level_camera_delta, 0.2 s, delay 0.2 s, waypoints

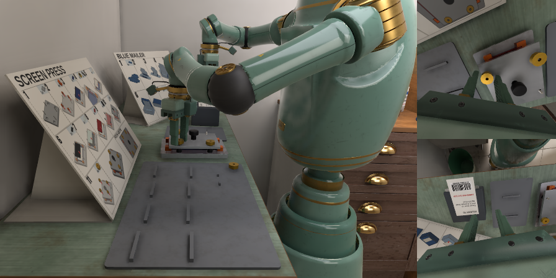R 8 172 1177, 0 100 0, 19 0 -98, 40. L -70 278 841, 0 100 0, 49 0 87, 36. Base. Camera 334, 2 31 95, 100 -5 0

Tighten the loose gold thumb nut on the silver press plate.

R500500500 L500501500500399500500 B500500500
